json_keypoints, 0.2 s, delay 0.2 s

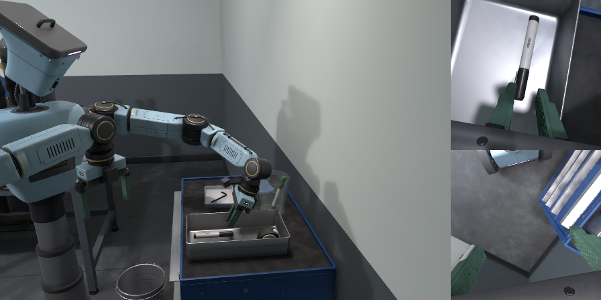R 357 11 238, 0 0 -100, 0 100 0, 110. L 486 372 59, -31 -30 -90, -69 72 0, 26. Camera 1094 -413 681, -59 73 -35, 78 62 0
{"right": {"points": [356.6, 10.9, 358.4, 356.6, -54.1, 238.4, 356.6, 75.9, 238.5]}, "left": {"points": [523.3, 407.9, 167.3, 470.5, 388.8, 58.8, 502.3, 355.4, 59.0]}}

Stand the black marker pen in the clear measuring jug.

{"right": {"points": [356.3, 11.0, 358.4, 356.3, -53.9, 238.4, 356.3, 76.1, 238.5]}, "left": {"points": [525.7, 405.2, 158.9, 470.0, 389.9, 50.2, 507.7, 349.7, 50.5]}}
